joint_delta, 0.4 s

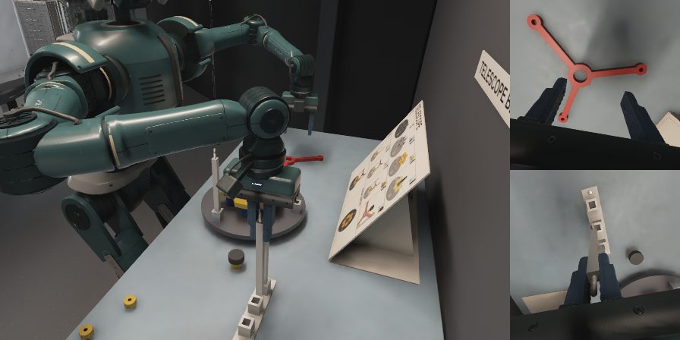R joints 96 57 -91 96 -87 94 -51, 480 -306 995, 1 -1 -100, -100 0 -1, 11. L joints 102 69 -112 115 -90 79 -35, 397 319 911, 0 0 -100, 98 18 0, 69. Torso joints 384. Base. Camera 622 -753 1382, -28 82 -50, 94 33 1

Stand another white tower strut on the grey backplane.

R529376510406522531533489 L498500499500498497500500 T502 B500500500
